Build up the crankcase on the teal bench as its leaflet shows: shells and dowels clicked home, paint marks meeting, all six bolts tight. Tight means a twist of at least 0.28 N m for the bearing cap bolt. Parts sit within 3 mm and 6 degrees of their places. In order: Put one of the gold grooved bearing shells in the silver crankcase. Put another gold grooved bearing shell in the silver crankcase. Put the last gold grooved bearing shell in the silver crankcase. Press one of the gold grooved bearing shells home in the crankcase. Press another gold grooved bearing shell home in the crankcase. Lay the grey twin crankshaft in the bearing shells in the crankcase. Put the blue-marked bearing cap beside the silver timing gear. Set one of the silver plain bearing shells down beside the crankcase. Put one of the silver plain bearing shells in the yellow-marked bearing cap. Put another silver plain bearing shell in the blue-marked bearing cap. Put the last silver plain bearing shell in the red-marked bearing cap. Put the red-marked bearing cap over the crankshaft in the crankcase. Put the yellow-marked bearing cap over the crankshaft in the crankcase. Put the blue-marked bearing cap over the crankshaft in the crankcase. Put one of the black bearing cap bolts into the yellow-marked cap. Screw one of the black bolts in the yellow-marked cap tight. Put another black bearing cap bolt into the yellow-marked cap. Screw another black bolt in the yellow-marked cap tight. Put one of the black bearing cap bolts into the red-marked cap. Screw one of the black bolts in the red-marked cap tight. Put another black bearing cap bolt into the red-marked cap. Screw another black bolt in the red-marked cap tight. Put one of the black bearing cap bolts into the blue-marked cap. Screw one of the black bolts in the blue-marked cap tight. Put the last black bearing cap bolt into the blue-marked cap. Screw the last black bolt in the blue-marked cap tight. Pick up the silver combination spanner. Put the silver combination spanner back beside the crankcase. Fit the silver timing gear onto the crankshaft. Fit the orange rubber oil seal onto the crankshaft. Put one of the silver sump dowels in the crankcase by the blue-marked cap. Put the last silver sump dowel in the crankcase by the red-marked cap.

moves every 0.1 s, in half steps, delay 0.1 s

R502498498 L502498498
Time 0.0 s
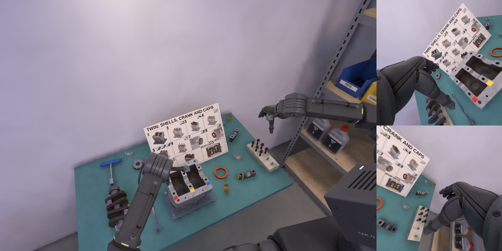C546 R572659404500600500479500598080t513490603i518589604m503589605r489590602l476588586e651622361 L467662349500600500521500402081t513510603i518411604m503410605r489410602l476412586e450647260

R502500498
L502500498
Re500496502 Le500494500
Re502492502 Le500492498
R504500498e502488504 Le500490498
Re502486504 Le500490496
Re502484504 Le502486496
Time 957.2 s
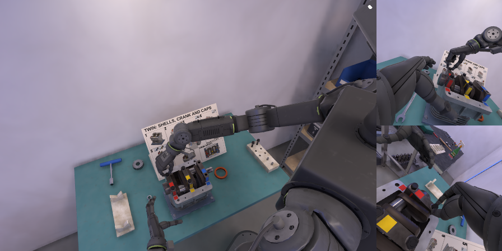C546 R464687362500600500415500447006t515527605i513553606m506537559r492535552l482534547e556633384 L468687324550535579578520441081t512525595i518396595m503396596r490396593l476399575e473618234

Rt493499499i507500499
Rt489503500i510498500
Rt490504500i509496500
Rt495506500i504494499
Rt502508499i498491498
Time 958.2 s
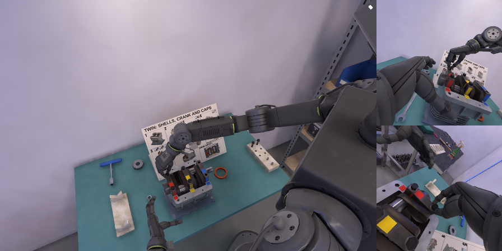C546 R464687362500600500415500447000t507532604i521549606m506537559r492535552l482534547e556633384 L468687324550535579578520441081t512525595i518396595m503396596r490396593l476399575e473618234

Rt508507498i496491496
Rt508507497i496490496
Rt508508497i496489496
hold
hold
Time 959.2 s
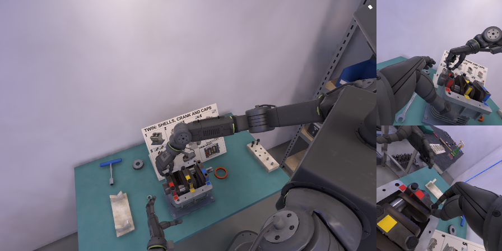C546 R464687362500600500415500447007t515526604i513554606m506537559r492535552l482534547e556633384 L468687324550535579578520441081t512525595i518396595m503396596r490396593l476399575e473618234

Rt490501500i508499500
Rt489504500i511496500
Rt493506500i507495500
Rt500508500i501493499
Rt506510499i496490498
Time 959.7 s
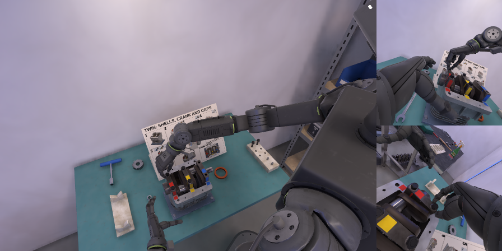C546 R464687362500600500415500447003t503529604i524551606m506537559r492535552l482534547e556633384 L468687324550535579578520441081t512525595i518396595m503396596r490396593l476399575e473618234

Rt508510498i494488496
Rt508506499i495491497
hold
Rt508506498
Ri497490496
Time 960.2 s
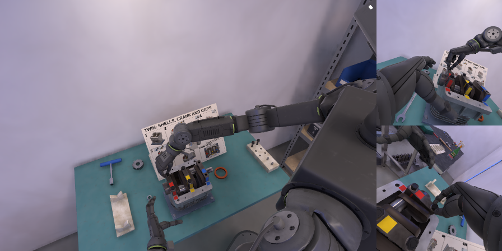C546 R464687362500600500415500447000t507532605i520550606m506537559r492535552l482534547e556633384 L468687324550535579578520441081t512525595i518396595m503396596r490396593l476399575e473618234

Rt508507497i496490496
Rt508508497i496489496
Ri496489496
Rt508509497
hold
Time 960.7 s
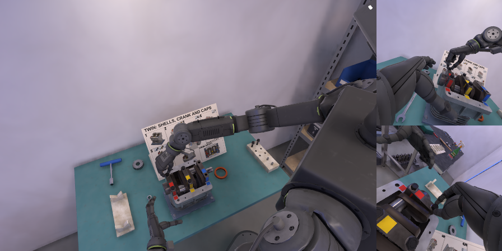C546 R464687362500600500415500447001t510531604i514551606m506537559r492535552l482534547e556634384 L468687324550535579578520441081t512525595i518396595m503396596r490396593l476399575e473618234

Rt504497500i499501500
R506498496t503494500i499504500
Rt502493500i499504500
Rt498496500i503503500
Rt492499500i507500500
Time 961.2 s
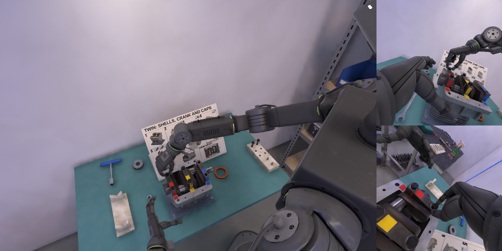C546 R465687362500600500415500447008t514525604i513554606m506537559r492535552l482534547e556634384 L469687324550535579578520441081t512525595i518396595m503396596r490396593l476399575e473618234

Rt489503500i510497500
Rt491505500i509495500
Rt497507500i503494499
Rt504509499i498491498
Rt508511499i495489497
